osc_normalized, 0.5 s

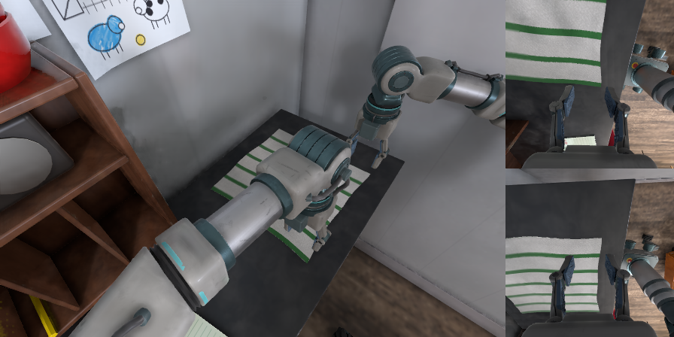R 490 -337 901, -1 0 -100, -99 -17 1, 53. L 448 -79 900, 0 0 -100, -99 -17 0, 53. Camera 320 113 1358, 54 -37 -76, -64 -77 -8

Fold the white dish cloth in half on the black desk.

[0.002, -0.003, -0.066, -0.002, -0.012, 0.014, -0.10, 0.000, 0.004, -0.058, 0.001, 0.002, 0.013, -0.11]
